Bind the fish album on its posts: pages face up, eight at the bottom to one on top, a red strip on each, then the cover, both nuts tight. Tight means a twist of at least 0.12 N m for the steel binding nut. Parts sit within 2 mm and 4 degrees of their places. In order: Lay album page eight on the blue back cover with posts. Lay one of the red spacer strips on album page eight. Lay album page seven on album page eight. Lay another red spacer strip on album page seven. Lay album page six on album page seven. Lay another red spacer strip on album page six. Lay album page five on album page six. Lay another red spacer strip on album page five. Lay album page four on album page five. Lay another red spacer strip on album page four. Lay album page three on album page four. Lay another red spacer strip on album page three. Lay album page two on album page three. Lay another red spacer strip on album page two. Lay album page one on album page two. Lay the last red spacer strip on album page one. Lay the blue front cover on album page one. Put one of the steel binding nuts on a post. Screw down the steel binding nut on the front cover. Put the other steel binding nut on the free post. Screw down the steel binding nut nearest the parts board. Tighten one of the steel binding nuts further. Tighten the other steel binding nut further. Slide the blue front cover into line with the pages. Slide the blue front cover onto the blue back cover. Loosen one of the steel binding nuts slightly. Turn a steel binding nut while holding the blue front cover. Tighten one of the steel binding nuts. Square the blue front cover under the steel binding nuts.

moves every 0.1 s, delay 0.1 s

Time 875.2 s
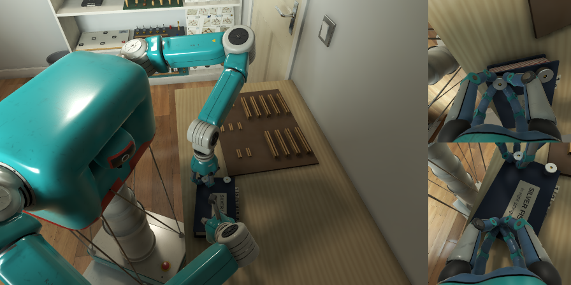C547 R500681337474577559587545480005t500491624i509500623m500509623r491500623e454643267 L493683377500600500589500546019t500517622i516500622m500484622r484500622e519598438

L500499500500520500500i481502489m499517491r518502490
Li481502490m499517491r518502491
Li481502490m499517491r518502491
Li481502489m499517491r518502490
L500499500499503500500i481502489m499517491r518502490
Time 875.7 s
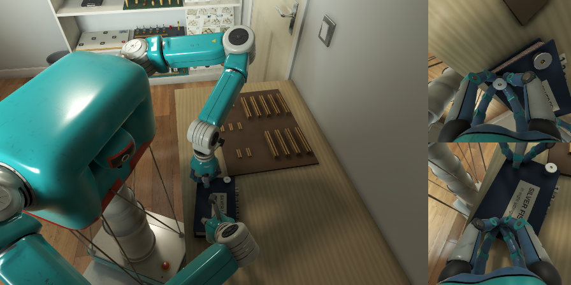C547 R500681337474577559587545480005t500491624i509500623m500509623r491500623e454643267 L493683377500600500599500517019t500517622i516500622m500484622r484500622e519598438

Rr499500501 L500499500499515500500i481502489m499517491r518502490
L500499500500527499500i481502489m499517491r518502490e500497499
L499499500500532499500i481502489m499518491r518502490
L499499500500533500500i481502490m499518491r518502490
L500499500500533500500i481502490m499517491r518502491
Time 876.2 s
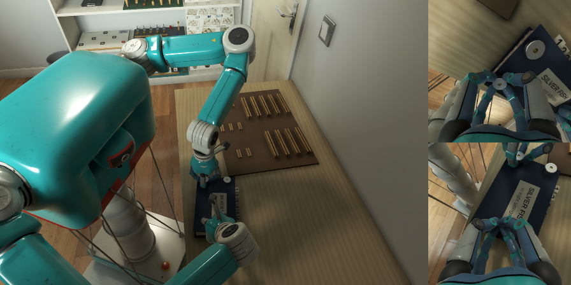C547 R500681337474577559587545480005t500491624i509500623m500509623r491500623e454643267 L493683377500600500598500483019t500517622i516500622m500484622r484500622e519598438

L500499500500531500500i481502489m499517490r518502490e499496498
L500499500500520500500i481502489m499518490r518502490
Li481502489m499518490r518502490
Li481502489m499517491r518502490
Li481502490m499518491r518502490
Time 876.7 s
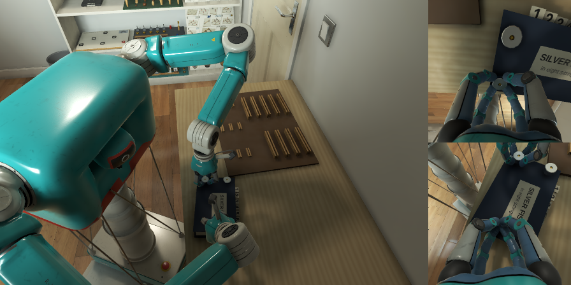C547 R500681337474577559587545480005t500491624i509500623m500509623r491500623e454644267 L493683377500600500582500443019t500517622i516500622m500484622r484500622e518597437

Lt500491495i486502492m499513493r514502493
Lt500497499i495501498m500505498r505501498
Lt500501500i501500500m500499500r499500500
Lt500502500i502500500m500498500r498500500
Lt500503500i503500500m500497500r497500500
L499499500t500504500i504500500m500496500r496500500
Lt500505500i507500500m500493500r493500500
Lt500504501i507500501m500492501
Lt500503501i506500501m500492501r496500501
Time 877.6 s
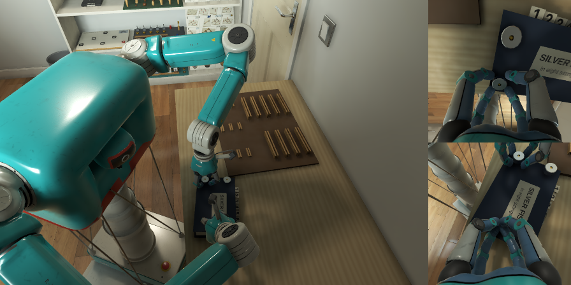C547 R500681337474576559587545480005t500491624i509500623m500509623r491500623e454644267 L493683377500600500582500443031t500523622i522500622m500478622r478500622e518597437

Rm500504501 Lt500502501m500495501r498500501
L500497500t500502501m500496501
L499490500t500502501i500500501
L500484500i499500500m500501500r499500500
Rr498500500 L505486500500497500500i499500500
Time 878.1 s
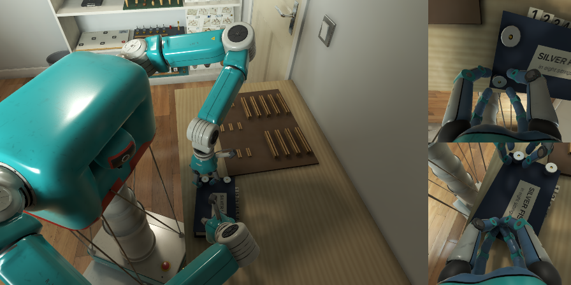C547 R500681337474576559587545480005t500491624i509500623m500509623r492500623e454644267 L493681377500600500582500443040t500526623i527500624m500472623r475500623e518596437

L510491500500491500500
Rm500504502 L519495500500476500500
Rr498500501 L527498500500461500500m500501500
L530499499500453500500
L528498499500449500500e500499505
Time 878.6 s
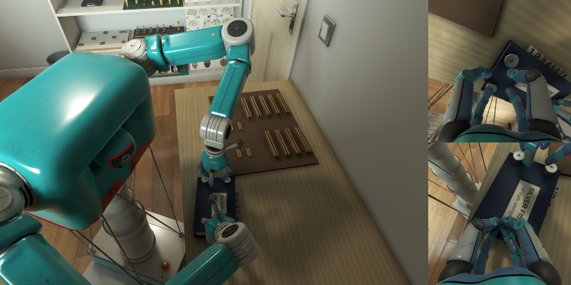C547 R500681338474576559587545480005t500491624i509500623m500509623r491500623e454644267 L503678377500600500599500485039t500526623i526500623m500474623r474500623e518594441

L520498500500448500500e499495502
Rm500504503 L512498500500448500500
L505499500500448500500
L501499500501448500500
L499498500501447500500e499496497
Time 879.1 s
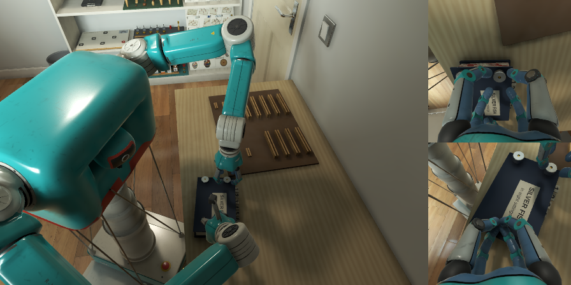C547 R500681337474576559587545480004t500491624i509500623m500508623r491500623e454643267 L511678377500600500567501574038t500526623i526500623m500474623r474500623e518594443

Rr499500501 L499498500500447500500
L499498500500448500500
L500498501500448500500e498493497
L499498500500447500500
Rm500505502 L499498500500447500500
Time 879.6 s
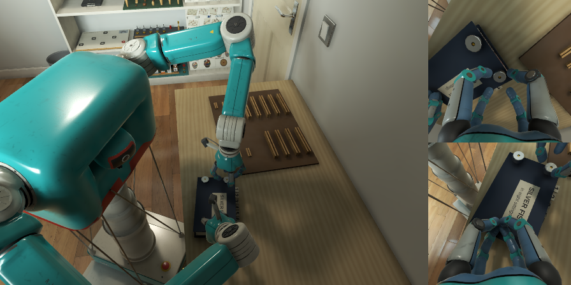C547 R500681337474576559587545480004t500491624i509500623m500508623r491500623e454644267 L511678377500600500473500596038t500526623i526500623m500474623r474500623e517591442

L500499500500448500500
Rr499500501 L500498500500448500500
L499498500500447500500e498493496
L499498500500447501500
Rm500505501 L499498501500447501500
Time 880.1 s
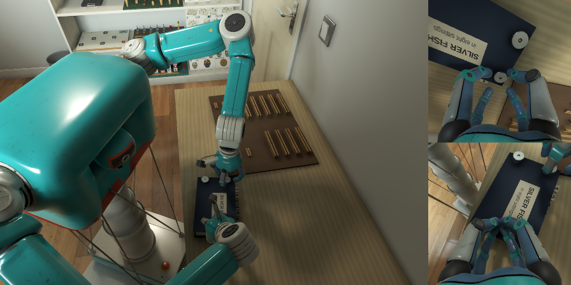C547 R500681337474577559587545480004t500491624i509500623m500508623r491500623e454644267 L511678377500600500404500529038t500526623i526500623m500474623r474500623e517589440

L500498501500447500500
L500499500500448500500e498494495
Rr498500501 L499499500500450500500
L499501500500462500500
L499504501500476500500
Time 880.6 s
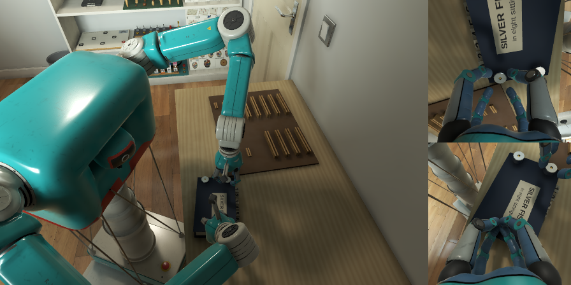C547 R500681337474576559587545480005t500491624i509500623m500509623r492500623e454643267 L511678377500600499421500438038t500526623i526500623m500474623r474500623e516586439

L500508500500489500500
L499510500
Rm500504503 L499507500
L500502500500500500500
hold
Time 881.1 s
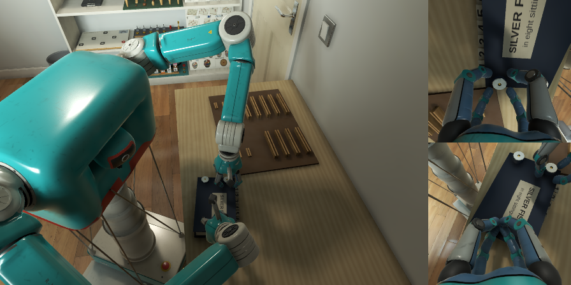C547 R500681337474576559587545480005t500491624i509500623m500509623r492500623e454643267 L511683377500600500431500427038t500526623i526500623m500474623r474500623e516588438

Lt500495500i495500500m500505500r504500500
Lt500494500r505500500
Lt500494500i494500500m500506500
Rm500505502 Lt500495500i494500500m500506500r505500500
Rr497500501 Lr505500500
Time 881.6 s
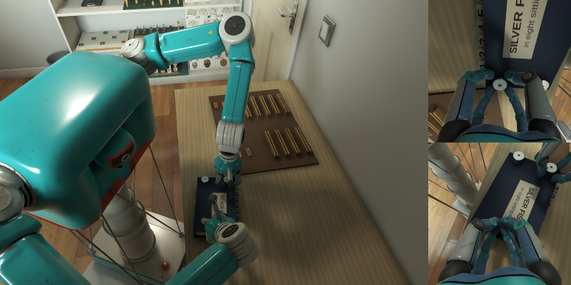C547 R500681337474577559587545480005t500491624i509500623m500509623r491500623e454643267 L511683377500600500431500427027t500520623i521500623m500479623r478500623e517589437

Rr497500500 Lt500495498i494500498m500506498r506500498
Lt500492496i489500494m500511494r511500495
Lt500493497i492500496m500509496r509500496
Rm500505502 Lt500496498i495500498m500506497r506500497
Rr498500501 L499498500t500495498i494500498m500508497r508500497
Li494500497
Li493500497
hold
L499498500500503500500
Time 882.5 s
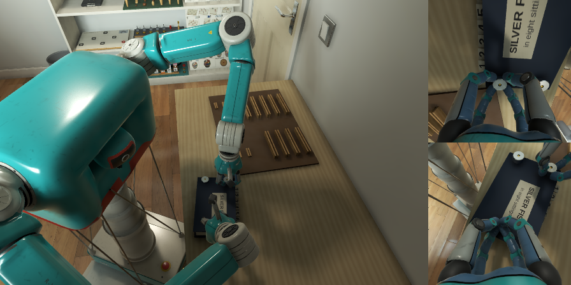C547 R500681337474577559587545480004t500491624i509500623m500508623r491500623e454643267 L511683377500600500432500427021t500516623i516500622m500482623r482500623e517589437

Rr499500502 L499498500500519500500i495500498r507500497e500500500
L500498500500537500500
L500498501500544500500i494500497m500509496r508500497
Rm500505502 L500498501500546500500t500496498i495500498m500507497r506500497e501503502
L499499500500546499500t500495498
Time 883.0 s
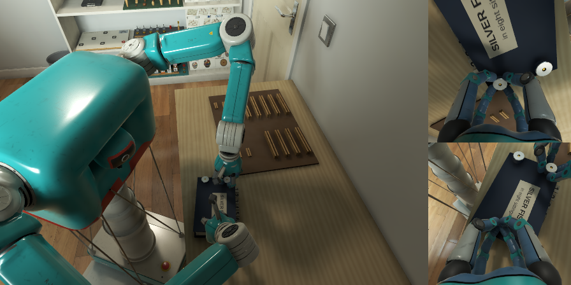C547 R500681337474577559587545480005t500491624i509500623m500509623r491500624e454643267 L511683377500600500404499473021t500517623i516500622m500483623r482500623e517590438

L500499500500542499500t500495498m500505498
L500498501500527500500m500506498
Lt500493497i493500497m500508497r508500497
Lt500492496i492500496m500509496r509500496
L500498500500500500500i491500495m500510495r510500496
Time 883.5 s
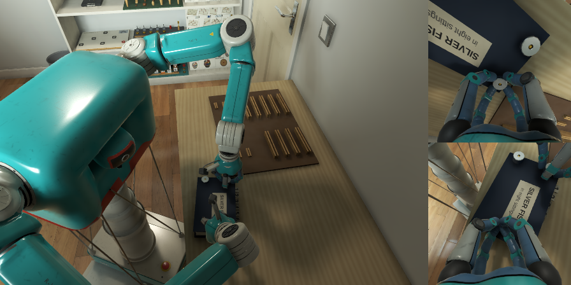C547 R500681337474576559587545480005t500491624i509500623m500509623r492500624e454643267 L511683377500600500403500523020t500517623i516500622m500483623r482500622e517591439

Rm500505501r498500500 Lm500509495r509500496
L500498500500503500500t500492496i491500496
L500498500500515500500t500493497i493500497m500506497r506500497e499497498
Rm500505502 L499498500500527500500t500491496i491500496m500509496r509500496
L499498500499533500500t500490495i488500495m500512495r512500495
L500498500499534500500t500489494i486501493m500514493r514501493
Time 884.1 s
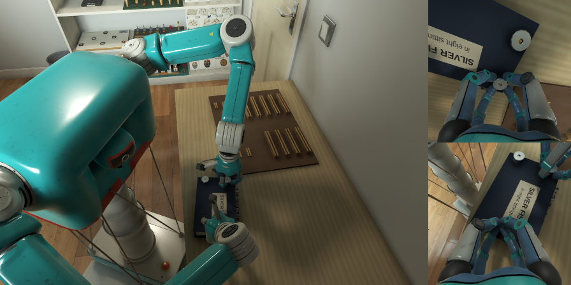C547 R500681337474576559587545480005t500491624i509500623m500509622r491500623e454644267 L511683377500600500413500549020t500517623i516500622m500483622r482500622e517591439

Rm500505503r498500501 L500498500500535499500i487501494
L500498500500532499500t500490495i488501494m500513494r513501494e500500500
L500498500500520500500i488501494r513501494
Lt500488494i487501493m500514493r514501493
hold
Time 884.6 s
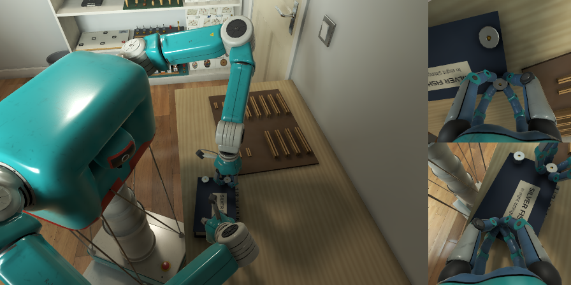C547 R500681337474577559587545480005t500491624i509500623m500509623r491500623e454643267 L511683377500600500447500585020t500517623i516500622m500484622r483500622e518592440

Rm500505503
L500499500500503500500
L500499500500515500500
L500498500500528500500i486501493r514501494
Rm500505502r498500501 L500498500500533500500i486501493r514501494
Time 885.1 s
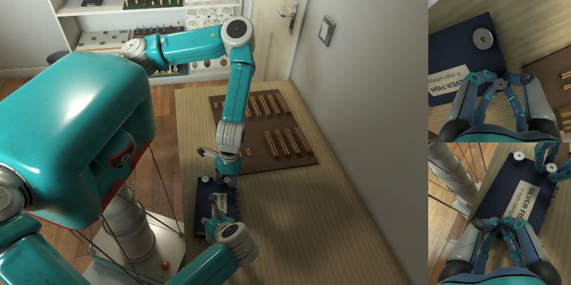C547 R500681337474577559587545480005t500491624i509500623m500509623r491500623e454643267 L511683377500600500461500592020t500517623i516500622m500484622r483500622e518593440

L500498500500534500500i486501493r514501494e500500500
L500498500500535500500i487501493r515501493
L500499500500533500500i487501493r513501493
L500499500499520500500i487501494m500513494r513501494
Rr499500501 L500498500499507500500t500489495i487501494m500512494r513501494
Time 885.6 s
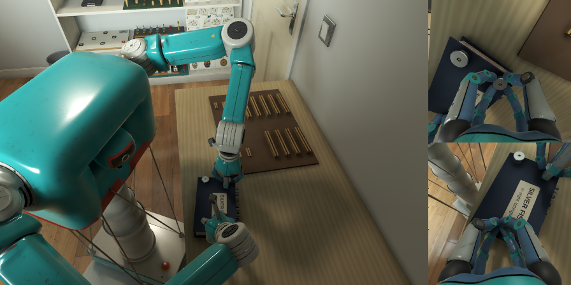C547 R500681337474577559587545480005t500491624i509500623m500509623r491500623e454644267 L511683377500600500520500598020t500517623i516500622m500484622r483500622e518594440

Li486502493r512502494
Li486502493r512502494
L499499500500503499500i487502493r512502494
L499499500500515499500i487502494r511502495
L499498500500528500500i488502494m500511495r511502495e500500500
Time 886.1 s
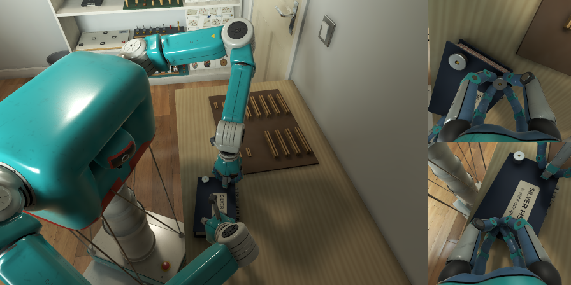C547 R500681337474577559587545480005t500491624i509500623m500509623r491500623e454643267 L511683377500600500527500596020t500517623i516500622m500484622r483500622e518594441

L500498500500533500500i488502494r511502495
L500498500500532500500i488502494r511502495
L500498499500520500500t500490495i489502495r512502495
L499499499500507500500i489502495r511502495
Li489502495r511502495
